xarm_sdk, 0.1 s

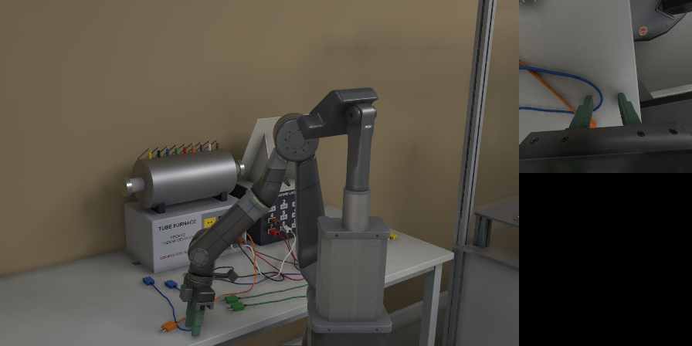R 108 353 15, -7 16 -98, -90 -43 0, 39. Base. Camera -1227 218 781, 97 -2 -25, -2 -100 1
arm.set_servo_cartesian([108.0, 353.3, 14.8, -179.9, 10.1, -64.6])
arm.set_gripper_position(302)
base.move(0.0, 0.0, 0.0)

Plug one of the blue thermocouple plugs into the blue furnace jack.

arm.set_servo_cartesian([107.7, 352.4, 19.3, -179.9, 10.1, -64.9])
base.move(0.1, 0.1, 0.0)
